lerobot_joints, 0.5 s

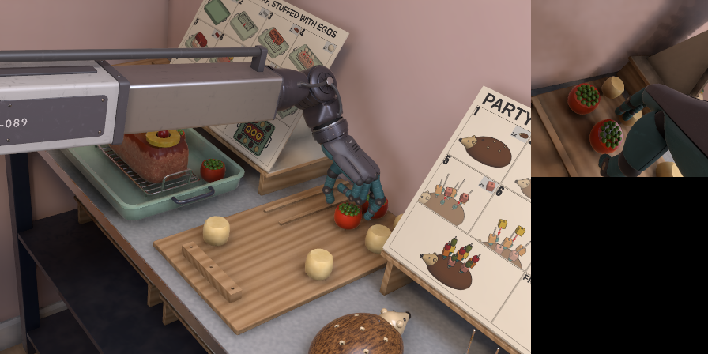R joints -3 83 256 -36 -72 71, 839 -51 60, -4 -3 -100, 49 -87 0, 63, tips 15 9 122, 24 86 123, 7 86 122, -8 32 78, -18 32 70. Torso joints 704. Base. Camera 82 -802 731, 51 69 -52, 84 -53 12
{"j1.pos": -3.4, "j2.pos": 83.5, "j3.pos": 256.2, "j4.pos": -36.1, "j5.pos": -71.5, "j6.pos": 71.1, "grip.pos": 67, "thumb_x.pos": 14.8, "thumb_y.pos": 8.6, "thumb_z.pos": 122.0, "index_x.pos": 24.0, "index_y.pos": 86.4, "index_z.pos": 123.1, "middle_x.pos": 6.6, "middle_y.pos": 86.2, "middle_z.pos": 122.5, "ring_x.pos": -8.5, "ring_y.pos": 31.6, "ring_z.pos": 78.1, "little_x.pos": -18.2, "little_y.pos": 32.1, "little_z.pos": 70.3, "t1.pos": 704.0, "forward.pos": 0.0, "left.pos": 0.0, "turn_left.pos": 0.0}

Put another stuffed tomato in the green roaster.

{"j1.pos": -3.3, "j2.pos": 81.9, "j3.pos": 258.7, "j4.pos": -36.4, "j5.pos": -70.1, "j6.pos": 72.1, "grip.pos": 67, "thumb_x.pos": 14.9, "thumb_y.pos": 9.0, "thumb_z.pos": 122.0, "index_x.pos": 24.0, "index_y.pos": 86.3, "index_z.pos": 123.1, "middle_x.pos": 6.6, "middle_y.pos": 86.4, "middle_z.pos": 122.5, "ring_x.pos": -8.5, "ring_y.pos": 31.5, "ring_z.pos": 77.7, "little_x.pos": -18.0, "little_y.pos": 32.3, "little_z.pos": 70.8, "t1.pos": 704.1, "forward.pos": 0.0, "left.pos": -0.2, "turn_left.pos": 0.0}
